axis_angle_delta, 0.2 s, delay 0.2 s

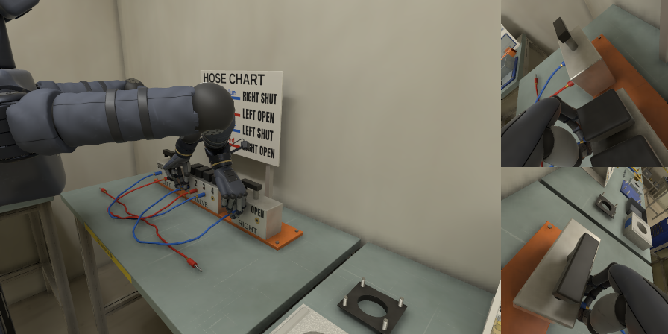R 527 -173 68, -2 17 -99, 7 -98 -17, 5, tips 12 37 124, 24 58 126, 6 57 126, -10 42 56, -22 42 51. L 479 96 69, 4 -16 -99, 27 -95 17, 5, tips 13 -36 124, 25 -57 126, 6 -56 126, -10 -42 56, -22 -41 51. Base. Camera 126 -841 465, 54 78 -31, 82 -57 1

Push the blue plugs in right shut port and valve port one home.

right position: -0.2 -0.1 0.0; rotation: 0.34 -0.90 0.27 0.9; gripper: 0.0; thumb: 1.0 4.5 -2.7; index: -0.5 -2.4 -1.2; middle: -0.1 -2.3 -1.4; ring: 0.0 0.0 0.0; little: 0.0 0.0 0.0
left position: -0.1 0.0 -0.1; rotation: -0.12 -0.99 0.01 0.8; gripper: 0.0; thumb: 0.9 -4.3 -2.6; index: -0.7 2.5 -1.2; middle: -0.1 2.4 -1.4; ring: 0.0 0.0 -0.1; little: 0.0 0.0 0.0
base: 0.0 0.0 0.0
